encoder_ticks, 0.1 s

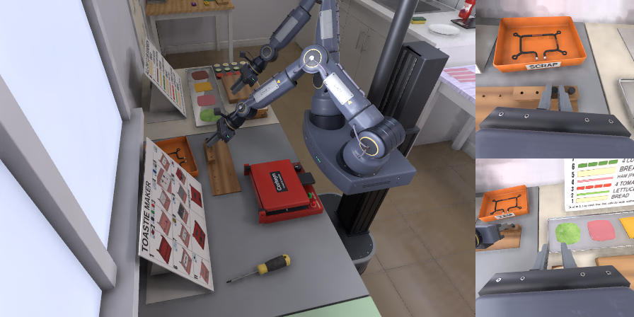R joints 73 8 50 130 14 -4 -49, 444 -345 986, 71 0 -71, 0 -100 0, 24. L joints -64 80 -44 82 -11 7 58, 593 -131 871, 70 -7 -71, -9 -100 0, 12. Torso joints 524. Base. Camera 662 840 1691, -14 -71 -69, -98 20 -1
2874,2138,2614,3531,2207,2004,1496,24,1318,2956,1547,2976,1926,2131,2705,12,524,0,0,2048

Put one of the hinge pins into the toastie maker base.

2874,2138,2614,3531,2207,2004,1496,24,1316,2938,1549,2980,1923,2142,2697,0,524,0,0,2048
